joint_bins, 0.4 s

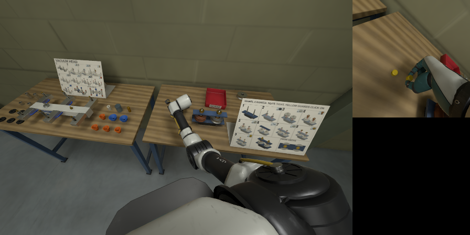R joints 32 2 61 -17 -61 32, 613 -300 30, 0 0 -100, 88 -48 0, 5, tips 16 32 124, 16 60 125, 7 45 62, -10 43 55, -22 42 51. Torso joints 443. Base. Head -22 50. Camera 64 -32 692, 59 -24 -77, -37 -93 0

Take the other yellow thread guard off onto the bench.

128 128 123 127 133 130 0 128 128 128 128 128 128 128 128 128 128 128 128 128 128 128 128 128 128 128 128 128
